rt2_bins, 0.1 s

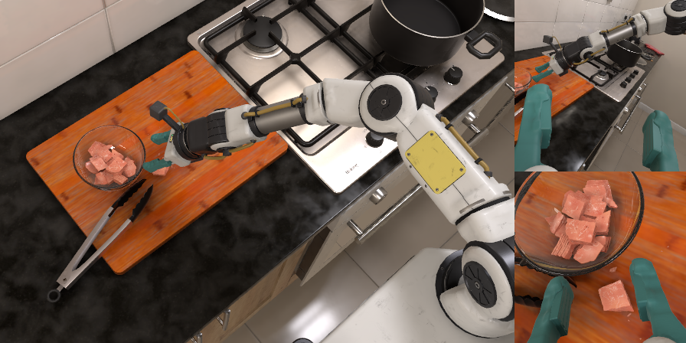R 635 -18 97, 54 44 -72, 63 -77 1, 46. L 309 280 349, 46 -89 -7, -88 -46 9, 72. Camera 152 255 1138, 28 -35 -89, -65 -75 9

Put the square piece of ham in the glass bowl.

0 125 123 124 128 128 136 91 128 128 128 128 128 128 0
